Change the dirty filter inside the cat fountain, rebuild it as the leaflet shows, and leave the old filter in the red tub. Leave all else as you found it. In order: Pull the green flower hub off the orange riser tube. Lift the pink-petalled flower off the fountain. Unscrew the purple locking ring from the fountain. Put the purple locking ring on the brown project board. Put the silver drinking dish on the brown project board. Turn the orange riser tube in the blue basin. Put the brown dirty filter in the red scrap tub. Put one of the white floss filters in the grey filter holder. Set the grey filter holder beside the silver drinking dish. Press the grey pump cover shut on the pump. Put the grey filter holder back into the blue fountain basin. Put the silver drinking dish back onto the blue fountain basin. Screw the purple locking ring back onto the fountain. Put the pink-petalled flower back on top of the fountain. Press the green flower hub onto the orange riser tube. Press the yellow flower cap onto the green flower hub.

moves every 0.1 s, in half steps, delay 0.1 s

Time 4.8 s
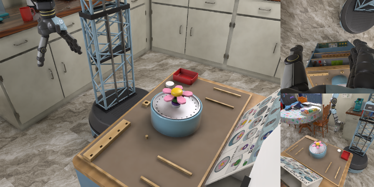C535 R401613493500600500570500572152t500408676i530590678m500590678r470590678e404436535

hold
Ri500503499r500503499
Ri500513494r500513494
Ri500520490r500520490
Ri500528482r500528482
Ri500522485r500522485
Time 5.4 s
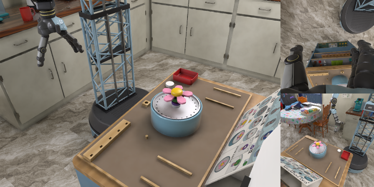C535 R400613493500600500570500572152t500408676i530609669m500590678r470609669e404436535

Ri500515489r500515489
Ri500507494r500507494
hold
Ri500501499r500501499
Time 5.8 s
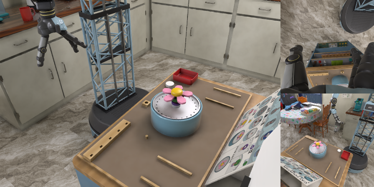C535 R400613493500600500570500572152t500407676i530622660m500590678r470622660e404436535

R511498496500506500500t500502501m500497501
R528496491498518498500t500506502i500502498m500491503r500502498
R541496487498526498500t500503500i500503497m500498500r500503497
R543496487496528497500t500506502i500501499m500490503r500501499
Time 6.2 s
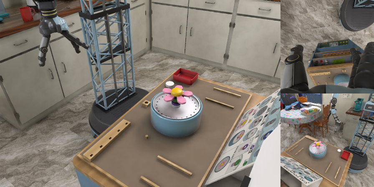C535 R405613491501600499577500564150t500411677i530621661m500585680r470621661e407435533

R543496487497528495500t500498499i500504496m500503498r500504496
R543494485497528493500t500500499m500501499
R541494487497528493500t500507502i500502498m500490502r500502498
R541496487497528493500t500499499i500504496m500502499r500504496
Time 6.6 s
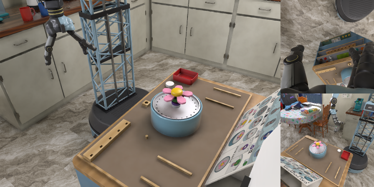C535 R414612488504600496588498547147t500413677i530620661m500583680r470620661e412434531

R541496487495526493500t500501499m500500499
R541496487495526491500t500501500i500505496m500500499r500505496
R539494489495528491500t500510503i500502498m500484504r500502498
R539496487495528491500t500501499i500505495m500501499r500505495
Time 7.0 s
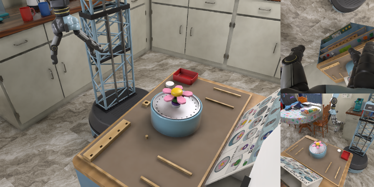C535 R422611486508599493596494529140t500415678i530620661m500578680r470620661e414434531

R539496487496526489500t500502498m500501498
R537496488498526489500t500499497
R532496489498528489500t500502498m500500498
R537496488496528487500t500507502i500504497m500490502r500504497
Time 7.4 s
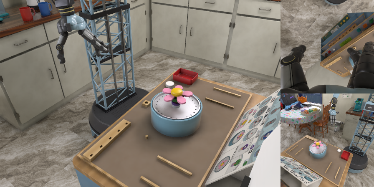C535 R429610483513599488599488510138t500418676i530619662m500579678r470619662e414433531

R537496488496526487500t500516503i500500499m500477503r500500499
R535496488496526487500t500501500i500505495m500500499r500505495
R535498488498526487500t500505500i500502498m500495500r500502498
R536498490498526486500t500494498i500505496m500510497r500505496
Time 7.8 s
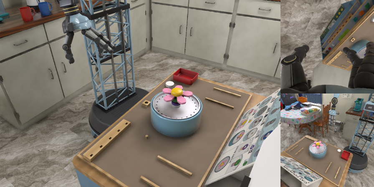C535 R437609480518597484598480491121t500425677i530622659m500569680r470622659e411435532

R534498490498526486500t500499499m500504499
R532500489497526483500
R530500489497526483500t500503500m500499500
R530500489499526484500t500502499m500501499
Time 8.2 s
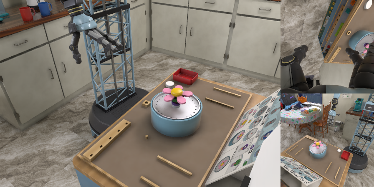C535 R444609478525594478592470473125t500425677i530625657m500573679r470625657e405438533

R532500491499526484500t500503499m500498499
R534500490499526482500t500504500i500498501m500496501r500498501
R530500491499526482500t500512501i500495504m500483502r500495504
R528500491499524482500t500501500i500500499m500498500r500500499
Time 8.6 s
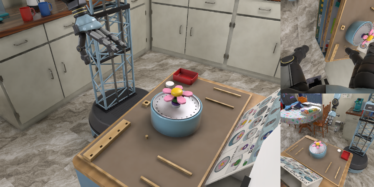C535 R450609476531591473581460457115t500430676i530623658m500567679r470623658e398442535

R530502489500524480500t500499500i500502499m500498500r500502499
R530502491502524480500t500505500i500498502m500492499r500498502
R526502490502524480500t500498499i500501499m500501499r500501499
R526502492502522480500t500500499m500501499
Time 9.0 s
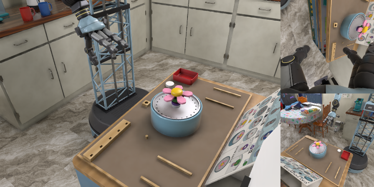C535 R457609473538587468566451443104t500433676i530620661m500560679r470620661e389449537

R526504492502524478500t500501499i500505496r500505496
R528504493502524476500t500501500i500505495m500501500r500505495
R528504493502522476500m500499500
R526504492502522478500t500505501i500503497m500493501r500503497
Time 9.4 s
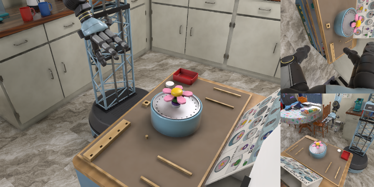C535 R462610472545581463547443433108t500432676i530620661m500564678r470620661e378461540

R524506492502522476500t500503500i500504496m500498500r500504496
R524506492504520476500t500504500m500494500
R517504495503516482500t500512500i500501499m500484499r500501499
R511502498502508490500t500501500i500505495m500501500r500505495
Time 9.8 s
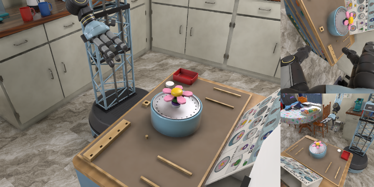C535 R467611470551576459529440425096t500437676i530619662m500556678r470619662e369473544

Ri500505496r500505496e493510505
Ri500508493r500505496e502496498
Ri500505496r500505496e507490495
Ri500503497r500504496e509488494
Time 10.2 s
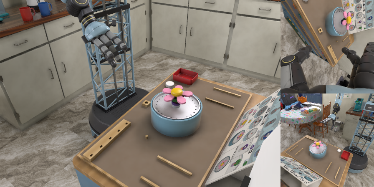C535 R467611470552575458527440425100t500437676i530624658m500560678r470623659e369473544

Rr500502498e509488494
Rr500502498e510488492
Rr500504496e510488492
Re510488492
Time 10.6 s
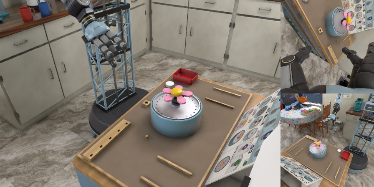C535 R467611470552575458527440425100t500437676i530624657m500561678r470622659e371471543

Re511488494
Re511488494
Re512488492
R500498500e512486490
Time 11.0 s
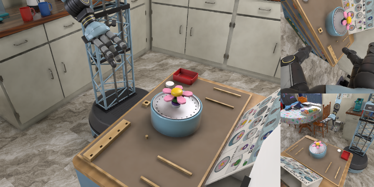C535 R467611470552575458527440425101t500437676i530624657m500561678r470622659e373469541

Re514486490
hold
Re516486491
Re519484487
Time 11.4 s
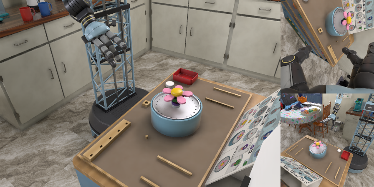C535 R467611470552575458527440425101t500437676i530624657m500561678r470622659e375467540

Re521484485
Re519484487
Re522482488
Re525482486
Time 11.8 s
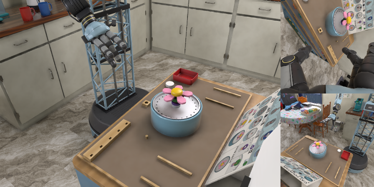C535 R467611470552575458527439425101t500437676i530624657m500561678r470622659e379463537

Re527480484
Re530478481
Re534476480
Re538476478
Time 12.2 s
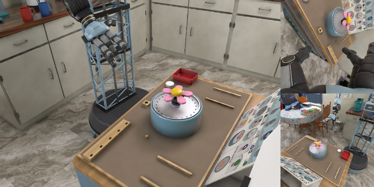C535 R467611470552575458527440425101t500437676i530624657m500561678r470622659e385459534

Re545474475
Re549472474
R502500500500502498500t500501500m500499500r500502498e547476474
R511502496502508490500t500504500i500499501m500495500e528496479
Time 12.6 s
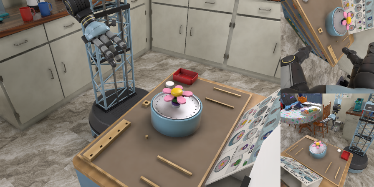C535 R467611470552574458526439425100t500437676i530624657m500561678r470622659e393454529

R519504493503516482500t500502500i500501500m500499500
R521508494506520477500t500503500i500500501m500496500
R519506493506520475500t500509500i500495504m500486500r500499500
R519506493507518473500t500502500i500499500m500498500r500504497
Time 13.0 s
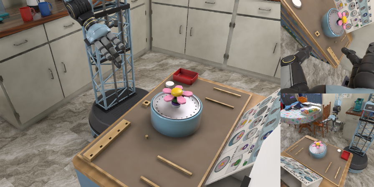C535 R471612468557568454508440421091t500441676i530623658m500555678r470620661e390460528

R519508495507518473500t500503500i500501500m500494500r500504496
R519508495507518473500i500504497m500505500r500505496
R519508493507516473500t500499500m500501500r500505496
R517508495507514471500t500498500
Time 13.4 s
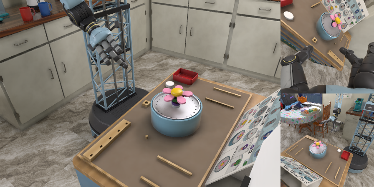C535 R476613467563559450487445418087t500443676i530625656m500553679r470621660e381473530

R515510495509514471500t500503500i500498501m500492499r500502498
R515510497509516471500t500501500i500499500m500499500r500501499
R517508495509514471500t500504500m500498500r500501499e474562512
R515510497509512471500i500501499m500497500r500501499e488548500
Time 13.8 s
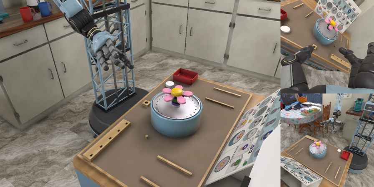C535 R479615466569550447468455416083t500444676i530624657m500550678r470624658e372487534

R513508496509512469500t500507500i500498502m500488499r500496503e497542491
R513510496509512469500t500501500i500501500m500499500r500500499
R513512498509512469500t500503500m500501500r500501499e492550497
R511510498509510469500t500503499
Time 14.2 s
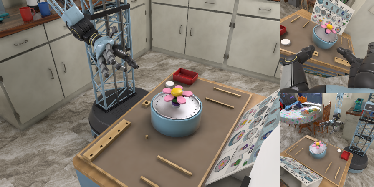C535 R482617465574538444453470417075t500448676i530625657m500546678r470623658e371496534

R511508498511508470500t500502500m500499500e501542494
R507510497511508470500t500500499m500499500
R506510499511508470500t500505500i500498501m500491499r500498502
R504510499512506468500t500502500i500499500m500498500r500500501
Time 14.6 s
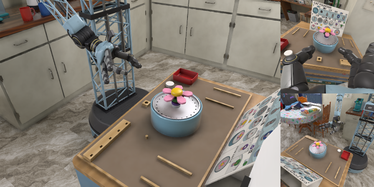C535 R483618464577527443444488418072t500450676i530624657m500545678r470625657e370505534

R504510501511504471500m500498500
R502506500505502483500t500502500i500502499m500503500
R502502500501502492500t500502500m500502500
Rr500501499
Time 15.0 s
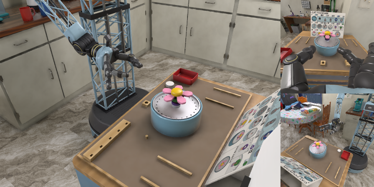C535 R484620464579519442441500419068t500452676i530625656m500544678r470624658e369512534

R500500500
R502500498
R509502497500504502500e508500491
R519506495502508502500e513506486
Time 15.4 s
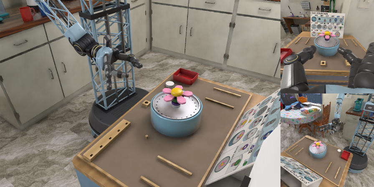C535 R485620464579519441440500420068t500453676i530625657m500544678r470623658e369513534

R526508492502512502500
R532510493502514502500m500501500
R534508492504516503500
R536510490504516503500t500499500
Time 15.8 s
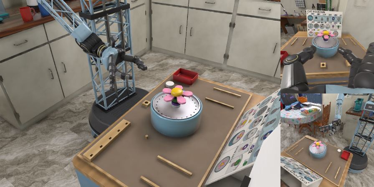C535 R490622462573521435433500426068t500453676i530625657m500544678r470623658e371517532

R539512489504518503500m500501500
R541514489504518503500m500502500
R543514489503520505500t500499500
R543514487503520505500t500499500
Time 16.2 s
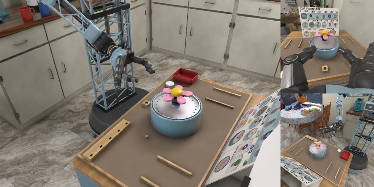C535 R498624460564524427425501434070t500452676i530625657m500546678r470623658e377523527

R545512488503520505500
R545512488504520503500t500498500m500501500
R545512488503522505500
R545512486503522505500
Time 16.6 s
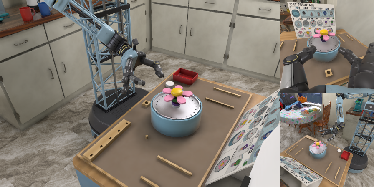C535 R507627457553527419416500445072t500451676i530625657m500547678r470623658e386529519

R545512488503520505500
R543514487502518502500t500499500m500501500
R541512489502518502500
R538512490504518503500
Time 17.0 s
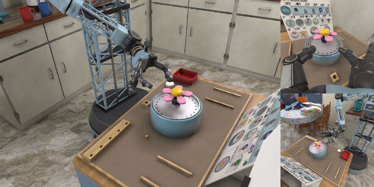C535 R515630454541530414410499457073t500451676i530625657m500547678r470623658e397536513

R534510492504516503500
R530510491502516502500t500499500m500501500
R528508491502514502500
R524506492502510502500
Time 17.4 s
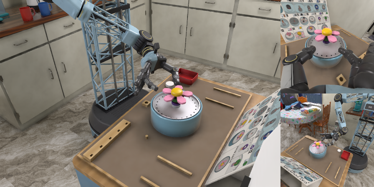C535 R521632452531532411406498467074t500450676i530625657m500548678r470623658e406542509

R513502496
R504500501
hold
hold
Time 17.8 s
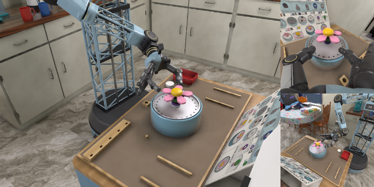C535 R523633452529533410405498469075t500450676i530625657m500548678r470623658e408544509

hold
R501502496
R501502494
R503504492
R504502490
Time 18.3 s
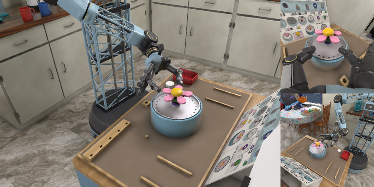C535 R523633451529533410405498468075t500450676i530625657m500548678r470623658e409544508

R504504490
R502502488
R502504490
R502502488
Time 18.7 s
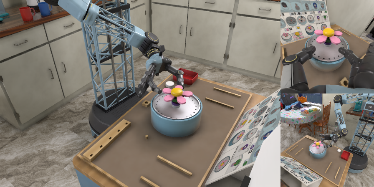C535 R524634449529533410405498468075t500450676i530625657m500548678r470623658e410544508

R504502490
R504502489
R504502489
R504500489
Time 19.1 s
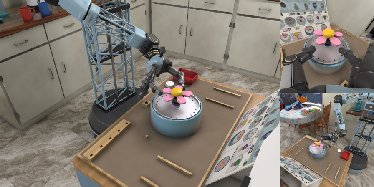C535 R525634446529533410405498469075t500450676i530625657m500548678r470623658e411544507

R504500490
R504500490
R502500488
R502500488
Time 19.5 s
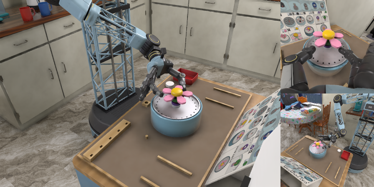C535 R525634444529533410405498468075t500450676i530625657m500548678r470623658e412543507

R504500489
R506500489
R504500489
R504500489
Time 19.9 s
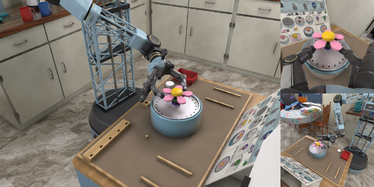C535 R526634442529533410405498469075t500450676i530625657m500548678r470623658e413543506

R502500488
R504500489
R504500489
R504498489
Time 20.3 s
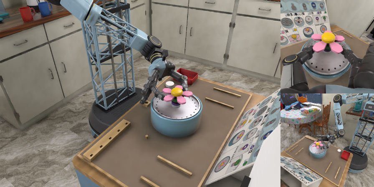C535 R527635439529533410405498469075t500450676i530625657m500548678r470623658e414543505

R504498489
R504500489
R504500490
R504500490
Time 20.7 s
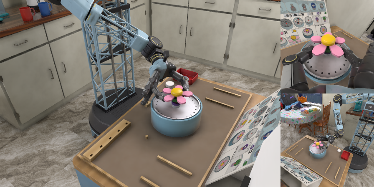C535 R528634437529533410405498469075t500450676i530625657m500548678r470623658e415543505

R504500490
R504500489
R504500490
R501500492
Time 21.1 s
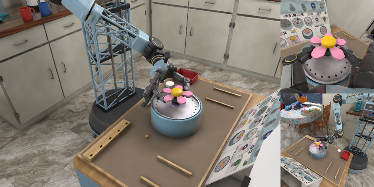C535 R528634435529533410405498468075t500450676i530625657m500548678r470623658e416542504

R501500494
hold
hold
hold
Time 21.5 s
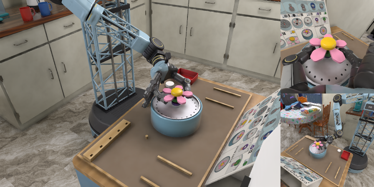C535 R529634434529533410405498469075t500450676i530625657m500548678r470623658e416542504

R498500498t500501500m500499500
R499500496t500505500i500498501m500493500r500500499
R499500496t500501500i500499500m500499500r500501498
R500500498t500504500i500501499m500496500
Rt500506499i500500501m500492499r500503497
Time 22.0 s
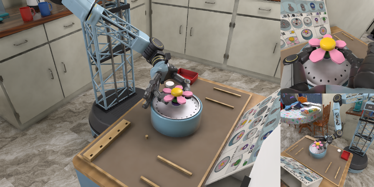C535 R528635433529533410405498469069t500452676i530624657m500545678r470620661e416542504

R500500500t500511499i500496504m500483498r500500499
Rt500502500i500499500m500499500r500505495
Rt500502501i500501499m500501501
Rt500501501m500499501
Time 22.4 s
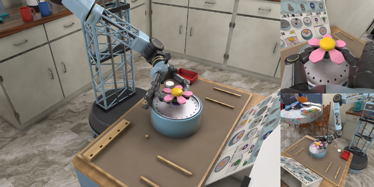C535 R528635433529533410405498469057t500458675i530620661m500538677r470618663e416542504

Rt500509499i500502498m500485498r500504496
Rt500516496i500497502m500474493r500500499
Rt500501500i500503497m500499500r500506494
Rt500507499i500504497m500490498r500506495
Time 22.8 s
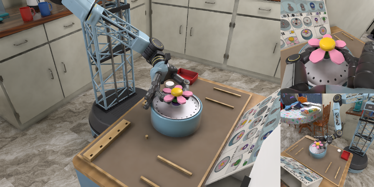C535 R528635433529533410405498469049t500461675i530616664m500533677r470617664e417542504

Rt500514497i500503498m500479494r500503498
Rt500520495i500496503m500471490r500497502
Ri500491507r500493506
Rt500520495i500492506m500471490r500492506
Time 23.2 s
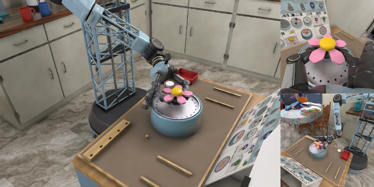C535 R528635432529533410405498469047t500463675i530614666m500533677r470616664e417542504

Ri500495503r500492505
Rt500517496i500498501m500478493r500492505
Rt500516496m500481495r500492505
Rt500515496i500503498r500492505
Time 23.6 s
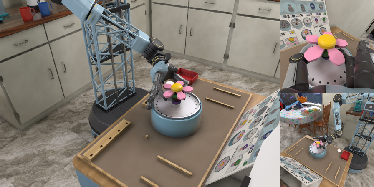C535 R528634432529533410405498469012t500477673i530604673m500512672r470608669e417542504

Rt500514497m500486496r500492505
Rt500514496m500483494
Rm500482493
Rt500514496i500503498m500480492r500494503
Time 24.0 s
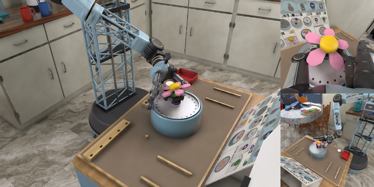C535 R528634433529533410405497469011t500479673i530605672m500513675r470607671e417542504

Rt500514495
Rt500515495m500479491
Rr500492504
hold
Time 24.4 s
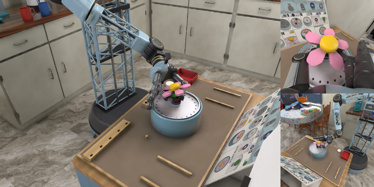C535 R528634433529533410405497468011t500479674i530605672m500513675r470606671e417542504

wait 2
Rt500515494m500478490r500491505
hold
R502498500e495512505
hold
